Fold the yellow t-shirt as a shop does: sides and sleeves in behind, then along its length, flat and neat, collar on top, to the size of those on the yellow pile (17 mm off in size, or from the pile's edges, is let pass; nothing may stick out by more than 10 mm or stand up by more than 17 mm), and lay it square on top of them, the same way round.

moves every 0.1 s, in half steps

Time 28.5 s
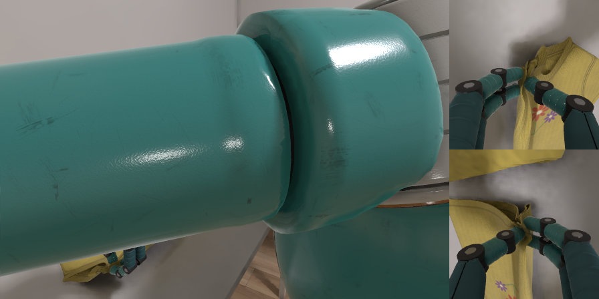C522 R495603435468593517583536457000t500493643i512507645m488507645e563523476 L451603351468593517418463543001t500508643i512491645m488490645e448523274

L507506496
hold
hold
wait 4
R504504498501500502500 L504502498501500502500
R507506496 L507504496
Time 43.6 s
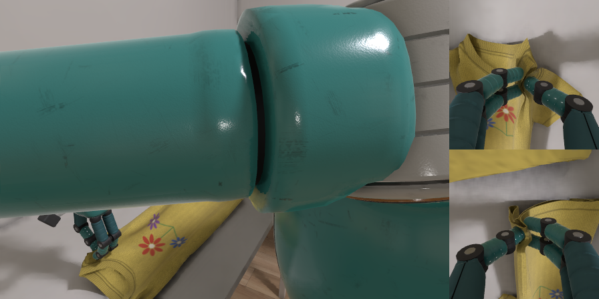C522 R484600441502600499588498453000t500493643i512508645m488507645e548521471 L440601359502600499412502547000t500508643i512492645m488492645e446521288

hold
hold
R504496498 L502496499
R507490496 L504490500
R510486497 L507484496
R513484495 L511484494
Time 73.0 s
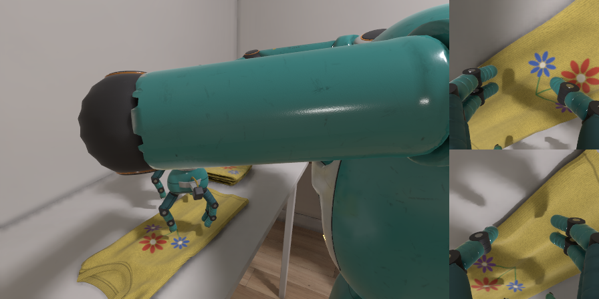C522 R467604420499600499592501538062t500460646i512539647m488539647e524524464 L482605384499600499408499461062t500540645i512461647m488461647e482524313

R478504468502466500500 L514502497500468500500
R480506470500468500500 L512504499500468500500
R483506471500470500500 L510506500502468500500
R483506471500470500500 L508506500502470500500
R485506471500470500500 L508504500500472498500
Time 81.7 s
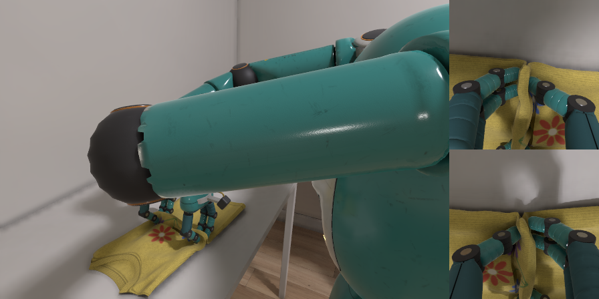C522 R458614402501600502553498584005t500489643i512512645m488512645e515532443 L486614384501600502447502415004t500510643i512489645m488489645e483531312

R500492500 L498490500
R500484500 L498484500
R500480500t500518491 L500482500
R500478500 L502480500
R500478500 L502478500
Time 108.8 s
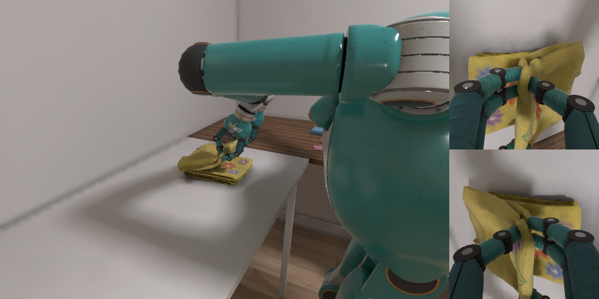C522 R514592489460590518582544464004t500490644i512511645m488511645e589514527 L501592457460590518418456536002t500510644i512490645m488491645e493518382

R511510494501500502500 L511510494501500502500
R512510496502500504500 L512512494501500502500
R515512494 L512514494500500504500
R517512493502500504500 L513514495500500504500
R514514493 L515514494502500504500
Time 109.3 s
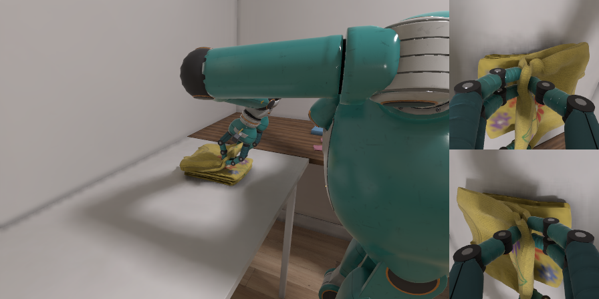C522 R518595487457588519581547464004t500490644i512511645m488511645e590517528 L504595456457588519419453536002t500510644i512490645m488491645e493521383

R514514493500500504500 L515514494502500504500
R514516493500500504500 L514514493502500504500
R515516494502500504500 L512514494502500504500
R513514495502500504500 L512514494502500504500
R513512495502500504500 L513512495502500504500
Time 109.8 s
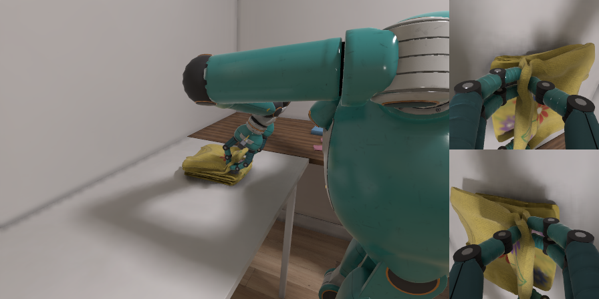C522 R521599485454587520579550465004t500490644i512511645m488511645e591521528 L508599454454586521421450535002t500510644i512490644m488491645e494524384

R511510494502500504500 L513510495502500504500
R511510494502500504500 L511510494500500504500
R510510497502500504500 L509510495
R508508498e500502500 L507508496501500502500
hold
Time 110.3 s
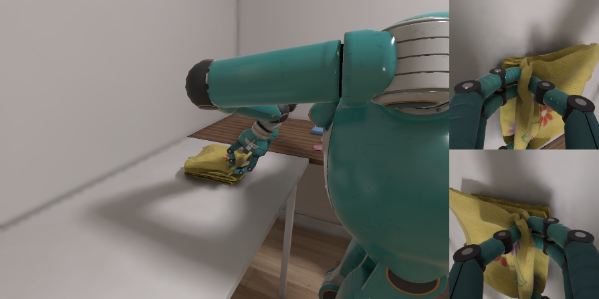C522 R524602484452585521578553466004t500490644i512511645m488511645e592523528 L510602453452585521422447534003t500510644i512490645m488491645e495526386

L502500499
R500500500
hold
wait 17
R504500498497500495500t500518491m500485494 L504500498497500495500t500483491i500513495
R505500497494500488500t500511495i500492497m500492497 L508500498494500488500t500490495i500507497m500507497
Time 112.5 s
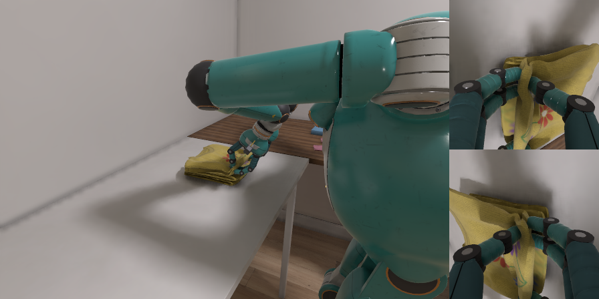C522 R525602484453586521579551465004t500489644i512511645m488511645e592523528 L511602453453586521422448535003t500510644i512490645m488491645e495526385

R505498497494500485500t500497500i500503500m500503500 L508500498493500483500t500504500i500496501m500496501
R507498496494500485500t500492502i500506501m500506501 L507500496494500485500t500508502i500493502m500492502
R509500495494500485500t500486502i500512501m500512501 L509500495494500485500t500514502i500487502m500486502
R510500497493500486500t500490502i500508501m500508501 L509500495494500485500t500510502i500491501m500491501
R510500497494500488500t500490500i500509500m500508500 L510498497494500488500t500509500i500491500m500491500e496492497
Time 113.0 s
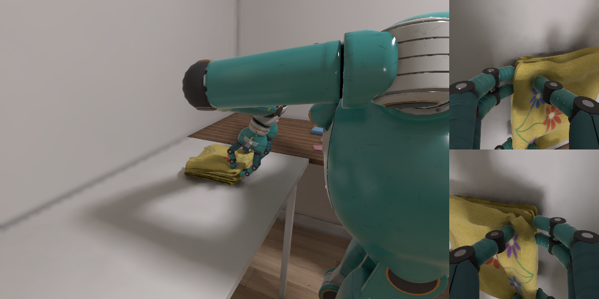C522 R527602483466593515585537463025t500478646i512520647m488520647e591519528 L514602452466593516415462537025t500522645i512480647m488480647e494526383

R509498495495500487500t500497500i500503500m500503500 L510498497494500488500t500503500i500497500m500497500e497490499
R509498495495500487500t500497500i500504500m500503500 L510498497495500487500t500503500i500496500m500496500
R509498495494500488500t500498500i500503500m500503500 L507498496495500487500t500503500i500497500m500497500
R509498495494500488500 L509500495494500489500t500502500
R510498497494500489500t500498500i500503500m500503500 L509500495494500489500t500503500i500497500m500498500
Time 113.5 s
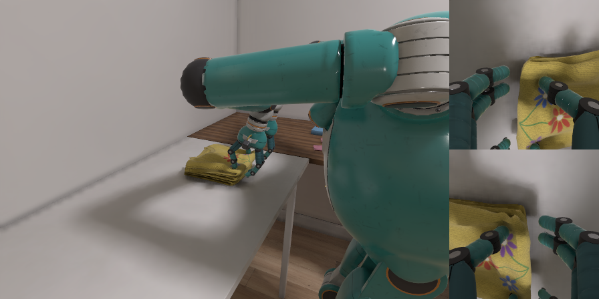C522 R530601482477597510589525461035t500473646i512526647m488525647e590517528 L516601450476597511412474539035t500527645i512475647m488474647e493525382

R510498497494500489500 L509500495494500489500
R509498495496500488500t500498500i500502500m500502500 L509498495496500488500t500502500i500498500m500498500
R509496495497500490500e492488497 L509498495497500490500
R509498495495500491500t500498500i500502500m500502500 L507498496495500491500t500502500i500498500m500497500
R510498497495500491500 L508498498495500491500m500498500
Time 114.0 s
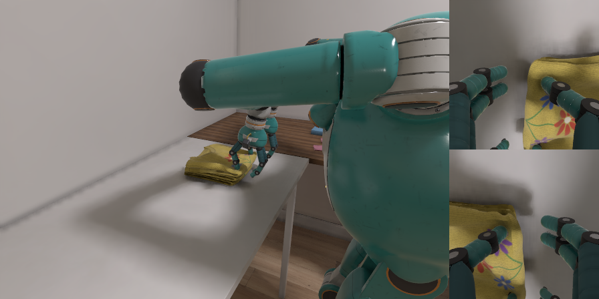C522 R533601481486599506590515460040t500471646i512528647m488528647e589515527 L519601449486599506410484540040t500529646i512472647m488472647e493526382

R508496498497500490500t500498500i500502500m500502500 L508496498495500491500t500502500i500498500m500498500
R509496495497500490500m500502500 L509496495495500491500
R509496495496500493500t500498500i500502500m500502500 L507496496498500492500t500502500i500498500m500498500
R507496496496500493500 L508496498498500492500t500501500
R505494497496500493500i500502500m500502500 L507494496496500493500t500501500i500498500m500498500
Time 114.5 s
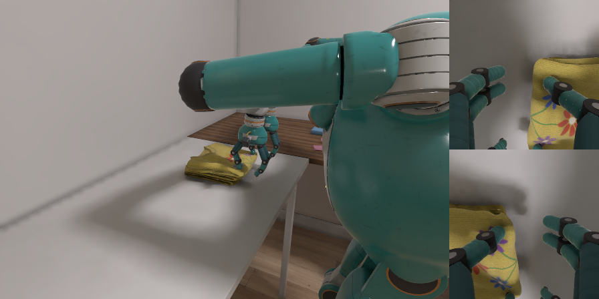C522 R535600480494600503591507460045t500468646i512530647m488530647e588514527 L521600448494600503409493540045t500532646i512470647m488470647e492526381

R504490500497500495500 L504488495497500495500
R505482504498500496500t500498500i500502500m500502500 L500482496498500496500t500501500i500498500m500498500
R503476505500500496500 L498476496498500496500
R502472508499500494500 L495472496497500495500t500502500
R501470511497500495500m500501500 L492470493497500495500i500499500
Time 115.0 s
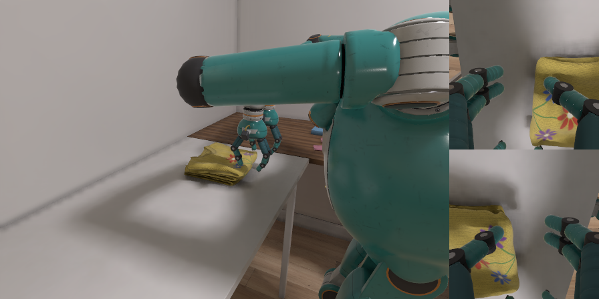C522 R536596480498600501592503460048t500467646i512532647m488532647e589511527 L522596447497600501409497540048t500533646i512468647m488468647e492523380

R501470511498500496500 L492470493498500496500
R499472512 L491472491
R498474514 L486474491
R493472517 L480472492
R488470520 L478470493
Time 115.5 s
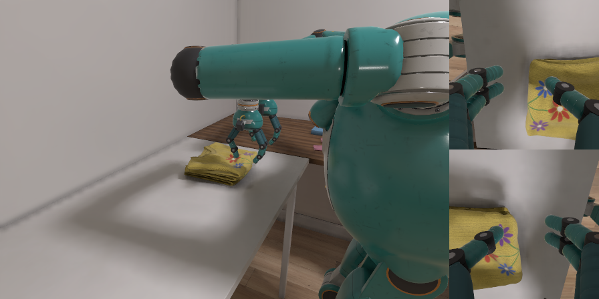C522 R536588484500600500592500460049t500466646i512533647m488533647e592507528 L518588445500600500409499540049t500534645i512467647m488468647e490519376

R483472524 L474472493
R479474529 L469476496
R475476531 L461476498
R474478532e498486496 L454476499
R469480532 L455480501
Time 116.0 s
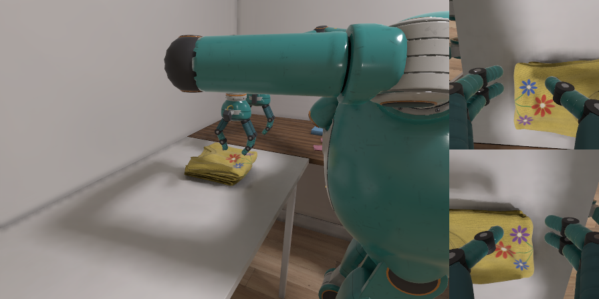C522 R531581491500600500592500460049t500466646i512533647m488533647e593504528 L510581444500600500409500540049t500534645i512467647m488468647e488515372

R466482529 L454484503
R466488529 L454490503
R467490531 L454490503
R468492530500500500500 L456492503
R469496527 L458494502500500500500
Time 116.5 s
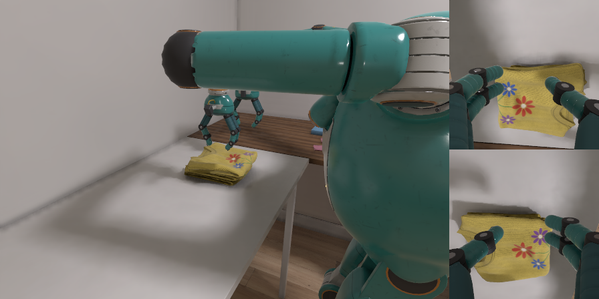C522 R521576500500600500592500460049t500466646i512533647m488533647e589504527 L496577445500600500409500540049t500534645i512467647m488468647e488513371

R473496525 L462494502
R479498520 L471496501
R488498511 L482498500
R496500505
hold
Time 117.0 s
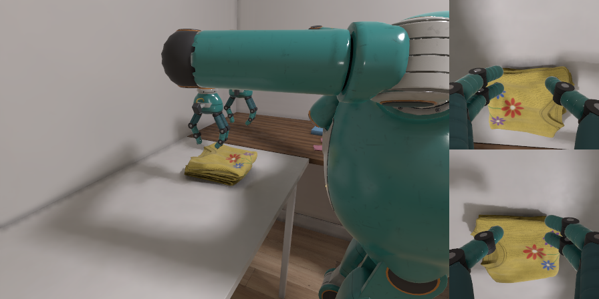C522 R516576505500600500592500460049t500466646i512533647m488533647e587504525 L490576445500600500409500540049t500534645i512467647m488468647e488513371

hold
R497504499501494502500 L497502504500508500500
R494506501500486504500 L495506507500516500500
R492508502498480505500 L493508513499522503500
R490506503499478507500 L491508514499524503500
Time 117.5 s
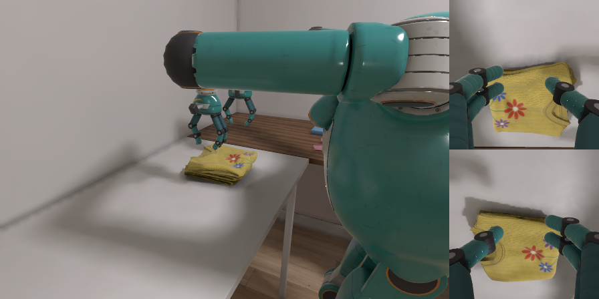C522 R515577505497600499595503470049t500466646i512533647m488533647e587505526 L489577447499600500414499552049t500534645i512467647m488468647e488514372

R488508502499476507500 L491508514499526503500
R488508502499474507500t500501500i500499500m500499500 L490510514499528503500
R488510502500472509500 L490510514499530503500
R488510502500470509500 L488510515499532503500
R488510502498470510500 L489512517500534504500
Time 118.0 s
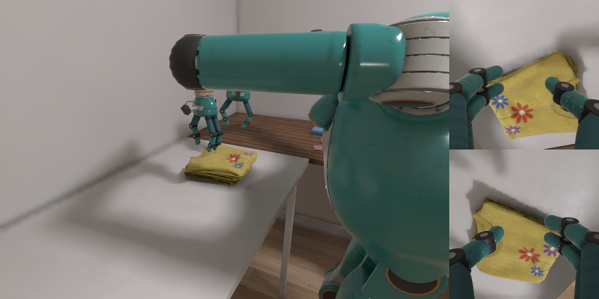C522 R512579505491600498599509493048t500467646i512532647m488532647e588508526 L486579450497600499430498571049t500534645i512467647m488468647e490515376

R485512501498468510500 L489512517500534504500
R483512502498466510500 L487512518499536503500
R483512502500466509500t500501500i500499500m500499500 L487512518499538503500
R484512504501466511500 L487512518500538504500
R486512503499466512500e504508503 L489512517500538504500
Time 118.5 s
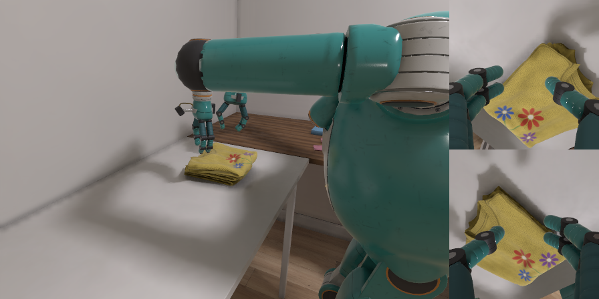C522 R507583506482598493594519527047t500468646i512531647m488531647e588511527 L482583456493600501461497592050t500534645i512467647m488468647e492517381

R486512503498464510500e503508501 L487514518498538505500
R484512504498464510500t500501500i500499500m500499500 L487516518497538504500t500499500
R483512502498466510500 L487514518499538503500
R483514502499466512500t500502500 L486514516499538503500
R486512503499466512500t500501500m500499500 L486512516500536504500
